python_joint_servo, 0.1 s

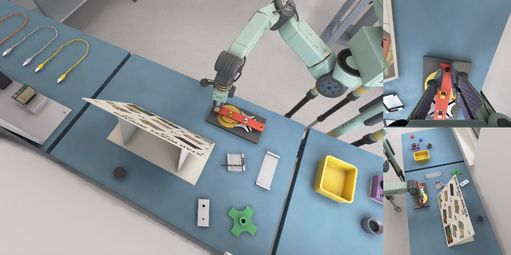R joints 44 112 -83 100 -67 92 76, 705 86 62, 0 1 -100, -31 -95 -1, 17. Torso joints 572. Base. Camera 823 506 776, -1 -40 -92, -100 -2 2
arm.servo_j([0.767, 1.955, -1.452, 1.754, -1.163, 1.604, 1.329])
arm.gripper.move(0.017)
torso.move(0.572)
base.move(0.000, 0.000, 0.000)

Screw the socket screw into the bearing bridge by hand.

arm.servo_j([0.762, 1.901, -1.409, 1.752, -1.205, 1.659, 0.979])
